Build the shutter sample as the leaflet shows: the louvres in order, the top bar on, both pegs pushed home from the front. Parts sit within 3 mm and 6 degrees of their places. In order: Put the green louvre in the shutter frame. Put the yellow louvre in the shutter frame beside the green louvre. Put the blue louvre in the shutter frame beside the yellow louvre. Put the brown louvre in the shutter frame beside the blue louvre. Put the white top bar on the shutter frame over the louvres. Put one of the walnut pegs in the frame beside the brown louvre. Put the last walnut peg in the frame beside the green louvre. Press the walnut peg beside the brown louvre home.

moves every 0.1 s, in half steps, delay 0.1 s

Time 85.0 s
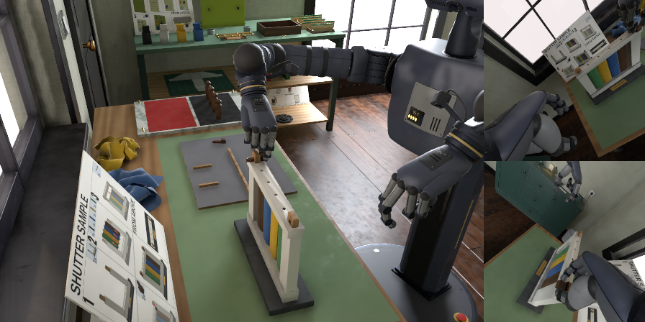C532 R512622454498600499523499403008t515530624i516561624m507545563r490543556l478542551e521597551 L569613385500600500597500526050t515486624i524421626m507421625r490460565l479461559e667589370

R536478533t500496501i499505501m500499506r500499504l501498505e503490533
R531496552502502499500i499504501m500500506r500498507l500499504
R511510575502506499500m500500504l500499502
R490520594500506497500i500501500m499501503r499500503l500500502
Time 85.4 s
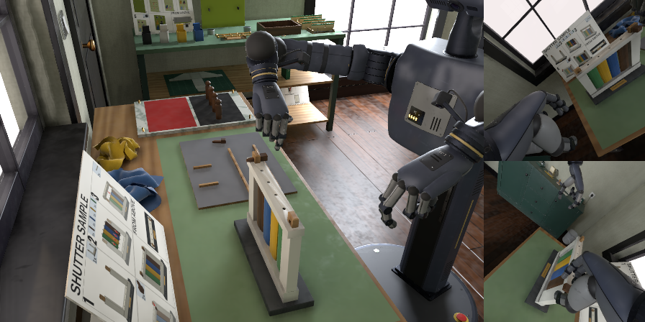C532 R519618461498600499523500403016t515525624i515568625m507544568r490541561l478540555e522594559 L569613385500600500597500526050t515486624i524421626m507421625r490460565l479461559e667589370

R474526607500506497500m500500502r500500502
R466532613502506499500m500500502r500500502
R462538614500506500500m500500502l501500502e543516601
R460544612500506497500m500500502
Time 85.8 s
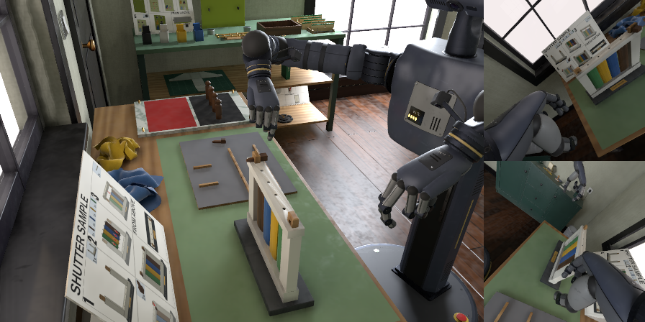C532 R514623484498600499518500402017t515525625i515569625m507544571r490541565l478540557e527599580 L569613385500600500597500526050t515486624i524421626m507421625r490460565l479461559e667589370

R459546610500506497500
R460548608502506499500m500500501r500499501l500500501
R457552604502506499500m500500501
R457554602502506499500l500499501
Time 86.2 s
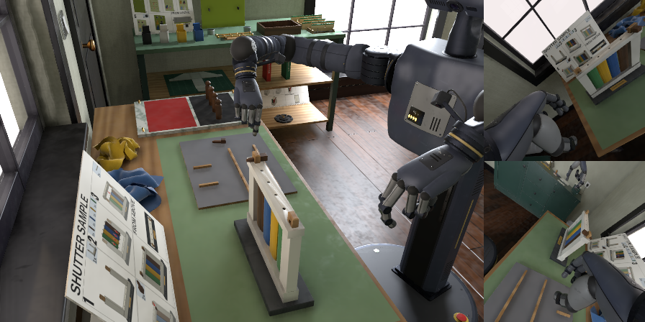C532 R506634508499600499513499401017t515525625i515569625m507544573r490540566l479540559e538603599 L569613385500600500597500526050t515486624i524421626m507421625r490460565l479461559e667589370

R457556602502506499500
R457556604500506500500
R457556607500506500500
R458556609503506500500
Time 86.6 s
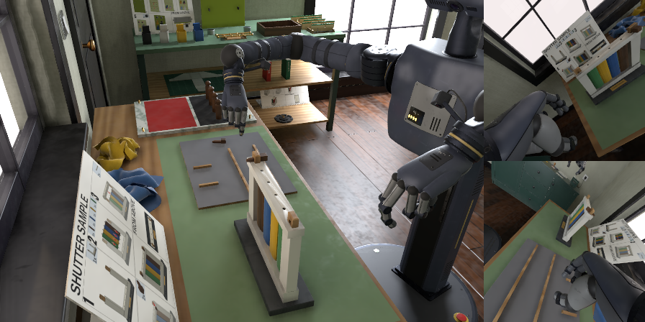C532 R496646531500600499508499400017t515525625i515569625m507544574r490540566l479539560e548604609 L569613385500600500597500526050t515486624i524421626m507421625r490460565l479461559e667589370

R460556608503506500500
R460556605500506500500
R464550594500506500500
R469540580502504499500
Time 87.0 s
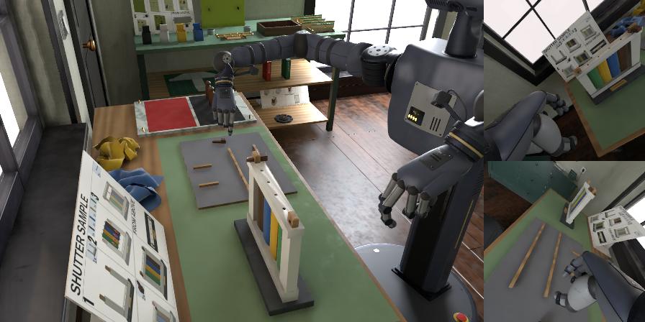C532 R487658555500600499503499400017t515525625i515569625m507544574r490540566l479539560e553604613 L569613385500600500597500526050t515486624i524421626m507421625r490460565l479461559e667589370

R477528556502502499500
R486516531
R495506514
R498502504
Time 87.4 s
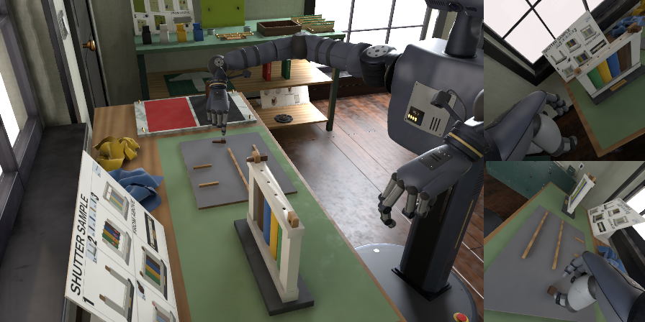C532 R482665569501600499501499400017t515525625i515569625m507544574r490540566l479539560e552605613 L569613385500600500597500526050t515486624i524421626m507421625r490460565l479461559e667589370

R500500500
hold
R500500500
R500506500
R502516499501502502500
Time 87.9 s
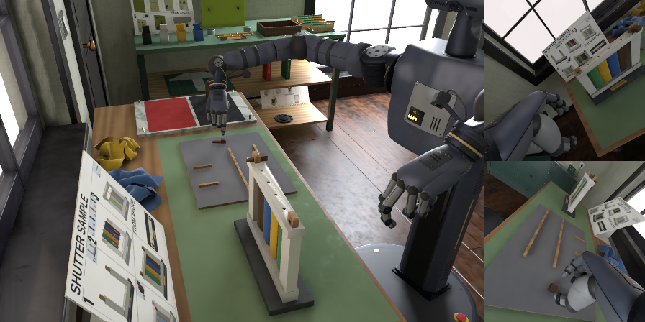C532 R482665569501600500501500400017t515525625i515569625m507544574r490540566l479539560e552605613 L569613385500600500597500526050t515486624i524421626m507421625r490460565l479461559e667589370

R503526500
R503534500501500502500t500504500i500496500
R503536500t500505499i500496499r500500499
R502530499t500503500i500497500
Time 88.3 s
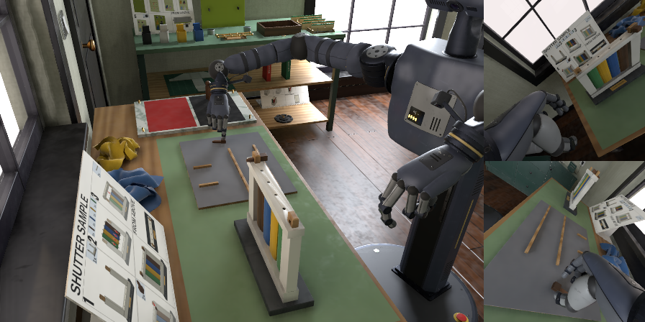C532 R483671569500600501501501400016t515526625i515568625m507544574r490540566l479539560e552605613 L569613385500600500597500526050t515486624i524421626m507421625r490460565l479461559e667589370

R500520500t500504499i500496499
R498512501t500508498i501492498m500500497r500500498l501501498
R501506502t500503500i500496500m499500500r500501500l501500500
Rt500501501r500500501
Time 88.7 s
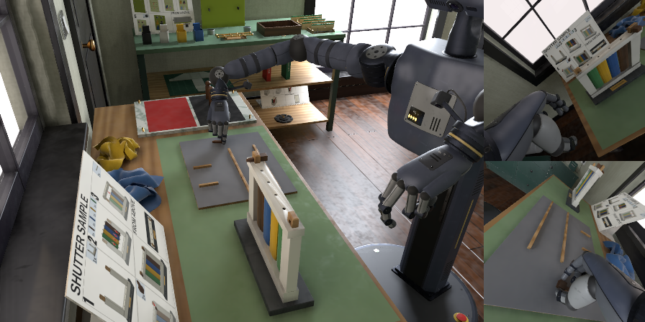C532 R482676569500600501501501400006t515532623i516562624m507544573r490540565l479539559e552607612 L569613385500600500597500526050t515486624i524421626m507421625r490460565l479461559e667589370

Rt500501500i500499500m500500501r500500501
Rt501507498i501494498m500500498r500500498l500500498
Rt501512496i502489496m500500497r500500497
Rm500500497r500500497l501500497
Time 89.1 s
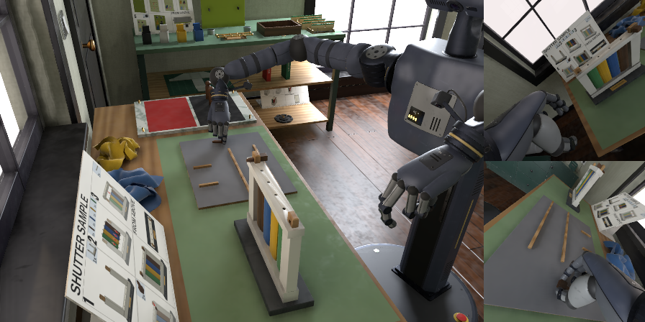C532 R483676569500600501501501400004t515533624i516561625m506544573r490540565l479539559e552606612 L569613385500600500597500526050t515486624i524421626m507421625r490460565l479461559e667589370

R500490500t501513496i502487496m500500497r500500497l501500497
R502478499m500500497r500500497
R507460487m500500497r500500497l500500498
R515446471498498501500m500500497r500500497l500500498
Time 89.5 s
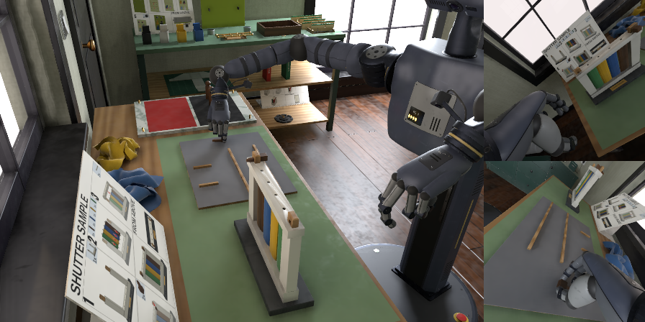C532 R483674569500600501501501400003t515534623i516560625m506544569r490540561l480539555e552606612 L569613385500600500597500526050t515486624i524421626m507421625r490460565l479461559e667589370

R530442444
R543444421500496500500m500500497r500501498l500501498
R550446405
R553448395499496498500
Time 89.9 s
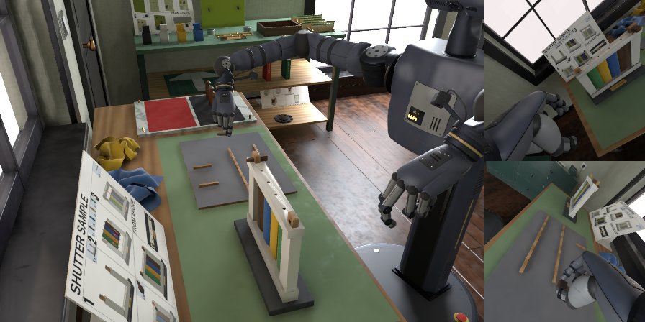C532 R489662558499600500503500400003t515534624i516560625m506544566r491540558l479539553e555603615 L569613385500600500597500526050t515486624i524421626m507421625r490460565l479461559e667589370

R552448394499494498500m500501498r499501499l500501499
R550446395499494498500e474500480
R552444394500494500500e468498475 Le503494500
R555444391500494500500t502513496r500501499l500501499e459500466
